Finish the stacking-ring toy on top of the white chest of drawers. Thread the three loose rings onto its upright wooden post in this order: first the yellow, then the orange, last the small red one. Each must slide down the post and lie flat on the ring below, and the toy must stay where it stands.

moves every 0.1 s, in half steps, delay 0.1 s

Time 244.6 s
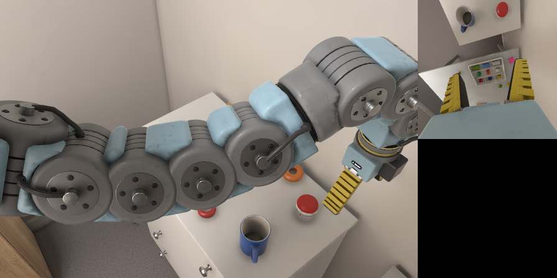C548 R562641342500600500581500558092e509582322

hold
B504500500
B514500500
B528500500
B541500500
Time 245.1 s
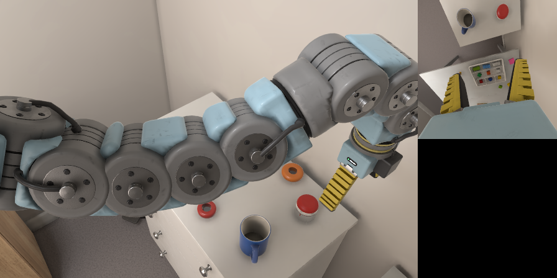C548 R560641345500600500581500558092e508582324

B551500500
B557500499
B560499499
B558499500
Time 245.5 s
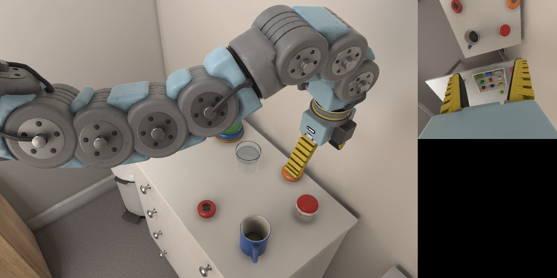C548 R546641364500600500581500558092e495582341

B553500500
B544500500
B533500500
B521500500
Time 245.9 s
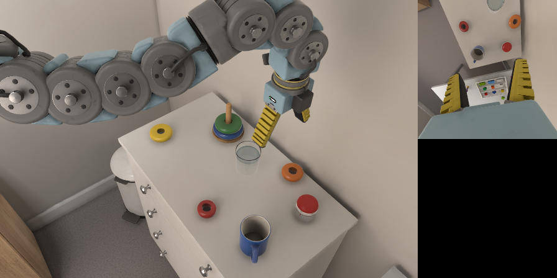C548 R533641383500600500581500558092e482582361

hold
hold
B500500500
R500500504
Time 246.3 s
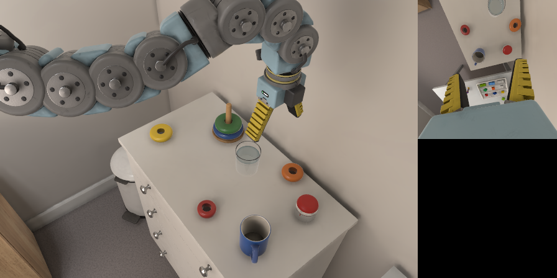C548 R531641385500600500581500558092e479582365

R497500508 B501500498
R495500508500498500500 B500500495
R494500511500496500500 B501500493
R491500516500496500500 B501500492
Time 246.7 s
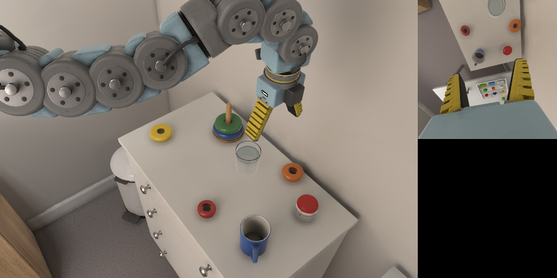C548 R531641386500600500581500558092e479583365

R487500520500496500500 B500500490
R485500521500496500500 B500500488
R484502524500494500500 B500500486
R481502528500494500500 B500500484
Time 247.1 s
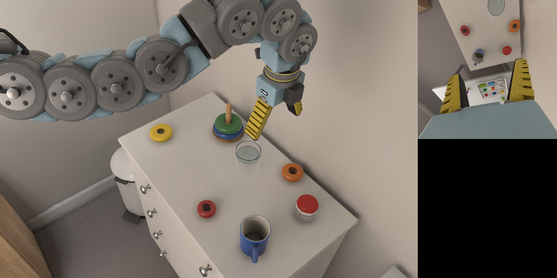C548 R531641386501600500581499558092e479584364

R481502530501494502500 B500500483
R478502534501492502500 B500500482
R478500537500492500500e483498521 B500500480
R478500537500492500500e482492527 B500500479
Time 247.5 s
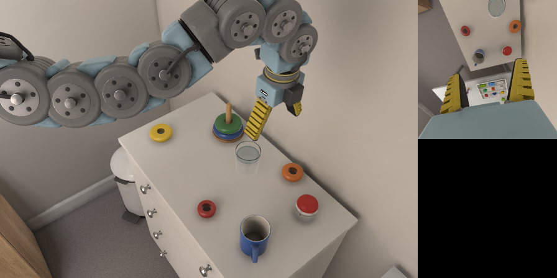C548 R531641386500600500581500558092e480585363

R476498541500492500500e483496524 B500500478
R474498541500492500500e484500520 B500500478
R473500542500490500500e482500521 B500500477
R474500543500490500500e486500524 B500500477
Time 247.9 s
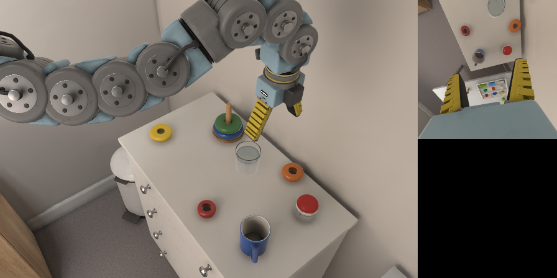C548 R531641386500600500582500558092e480584362

R474500542500490500500e484498524 B500500477
R474500542500490500500 B500500477
R475500542498492501500 B500500477
R476500540498492501500e486502522 B500500478
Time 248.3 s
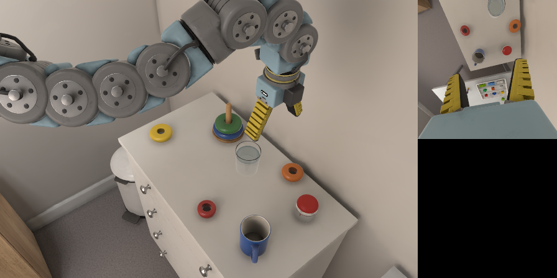C548 R531641385500600500581500558092e480584361

R474500540500492500500e482498520 B500500478
R476502538500492500500e483500517 B500500479
R479500536500492500500e489500518 B500500480
R479500534501492502500e492498519 B500500482
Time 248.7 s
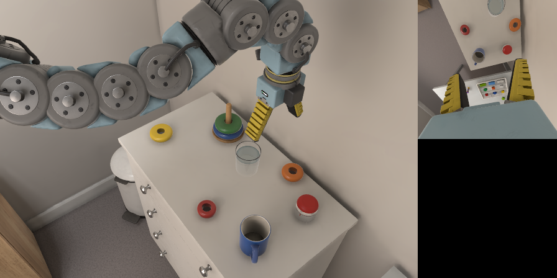C548 R531641385500600500582500558092e481585360

R481500531501494502500e489498514 B500500483
R483500530500494500500e487498516 B500500484
R485498526500494500500 B500500486
R486500523500494500500 B500500488
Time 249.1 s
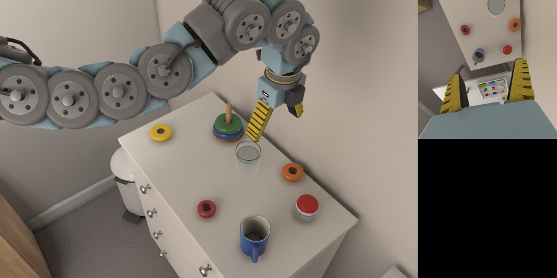C548 R531641385500600500582500558092e482584359

R488500519500496500500 B500500489
R491500517 B500500491
R494500511500498500500 B500500493
R494502508 B500500495
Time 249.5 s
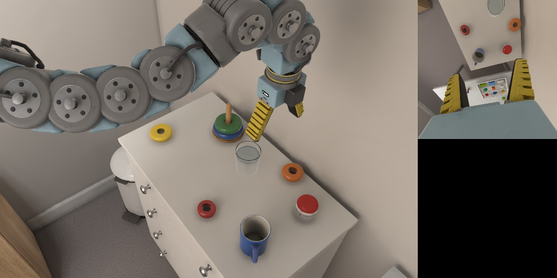C548 R532641385500600500582500558092e482585358

hold
hold
R500500500
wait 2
R491500508500496500500
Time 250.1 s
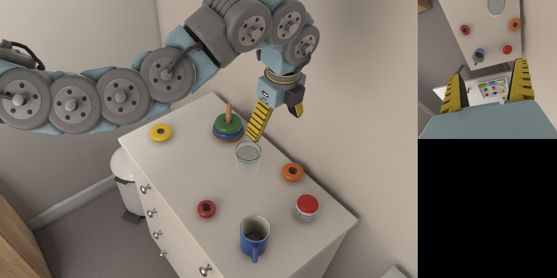C548 R531641385500600500582500557092e482585358

R481498518500490497500e489496503
R474498528499486496500
R467498537499482496500
R458498549500476494500
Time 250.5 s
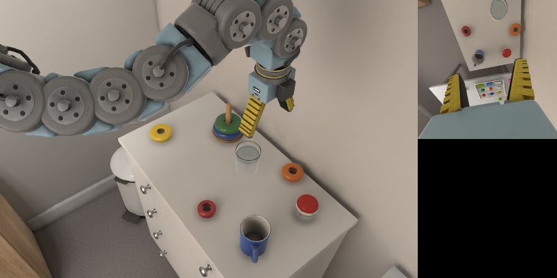C548 R527641389503600499577498564092e480585358

R449498557499472493500
R445498558497470494500
R446496560499470496500
R448494561500470494500
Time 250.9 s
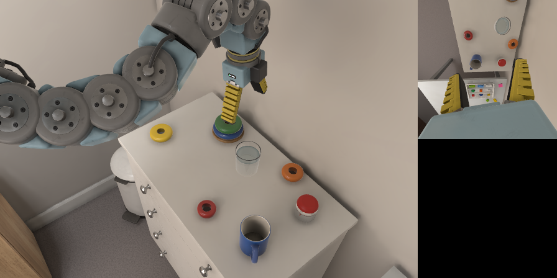C548 R515640402508600499561496579092e476587359

R446496557499470493500
R444496557499470493500
R445496558500472494500
R446494557500472494500
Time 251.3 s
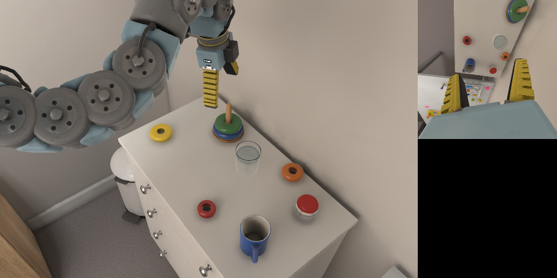C548 R503639415514599500541494591092e471587364

R446494557499470493500
R445494558497470494500
R443494560499470496500
R445494561499470493500
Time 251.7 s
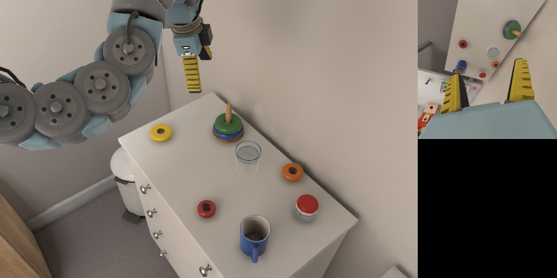C548 R490638428519598503518494598092e466587372

R443498560499470493500
R442498561499470493500
R445496558499470493500
R446494560499470493500
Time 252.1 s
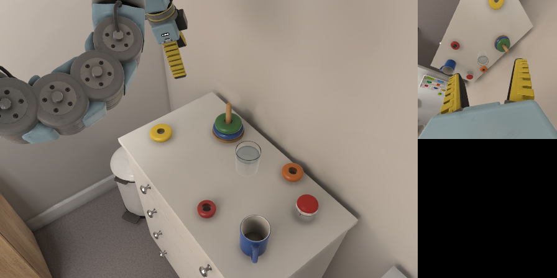C548 R478637441524597507494495600092e459588381

R448496558499472493500
R446496560499472493500
R446494560499470493500
R446494557499472493500
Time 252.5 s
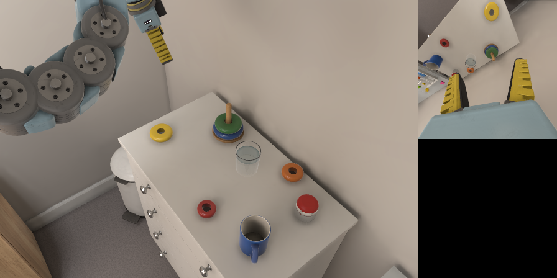C548 R466636455527596511472497596092e451589392

R449494551500474494500
R457496544500478494500
R467498535500482494500
R474498525500486497500
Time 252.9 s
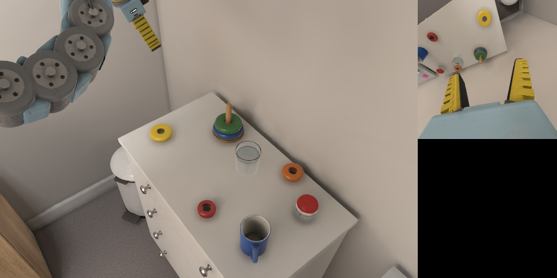C548 R455635466529595516454499589092e442589401

R483500517500492497500
R491502508500496497500
hold
R501500499
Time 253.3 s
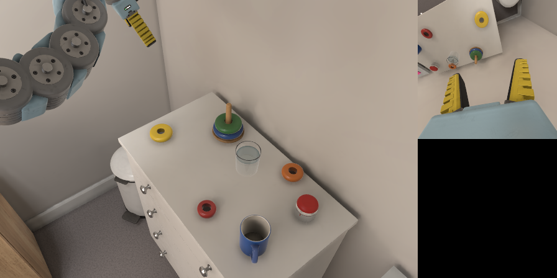C548 R452635469530594517449500586092e438589404

hold
hold
R500504500
R500510500e501518501
R500518500e503528503
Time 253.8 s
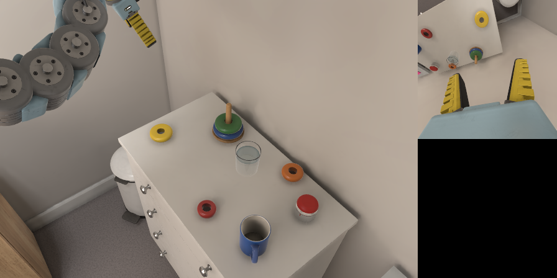C548 R452636469530594517449500586092e438591404

R501526499e500528500
R501532501e501530499
R500540500e501538499
R500546500e501542499
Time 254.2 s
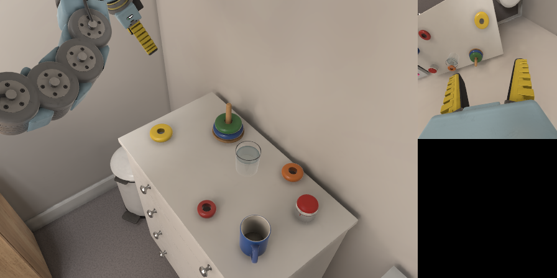C548 R452642469530594517449500586092e438596404

R500548500e500544497
R500546500e500542497
R500536500e501536499
R500534500e501536499
